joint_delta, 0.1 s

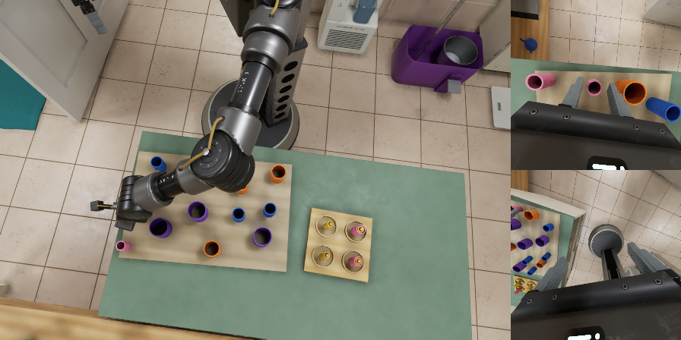R joints 135 -9 -108 86 -67 46 -173, 452 59 428, 0 0 -100, 0 -100 0, 110. L joints 88 52 -121 74 -37 14 -102, 614 450 80, 29 -25 -92, -64 -77 1, 44. Torso joints 874. Camera 363 748 1101, -14 -25 -96, -91 41 3

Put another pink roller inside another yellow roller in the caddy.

R500500500501500500501500 L463486503472529501493500
